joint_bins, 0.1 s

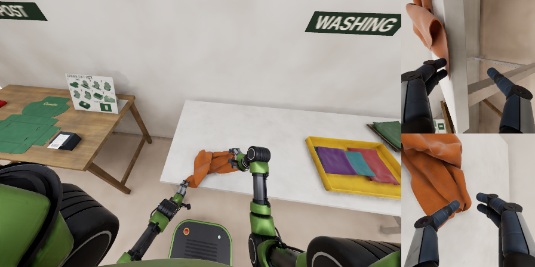R joints -3 -2 114 18 -109 -5, 530 -116 126, 64 38 -67, 72 0 69, 31, tips 0 -24 145, 12 23 146, -12 24 147. L joints -20 -37 110 -3 -53 8, 351 142 -28, 84 -20 -50, -48 13 -87, 74, tips 0 45 146, 12 -47 146, -12 -47 146. Torso joints 642. Base. Head 8 52. Camera 106 11 861, 61 9 -79, 14 -99 0

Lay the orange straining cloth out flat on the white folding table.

128 128 128 128 128 128 63 128 128 128 128 128 128 128 128 128 126 126 129 127 128 131 142 128 124 128 128 130 128 128 130 128 128 128 128 128 128 128
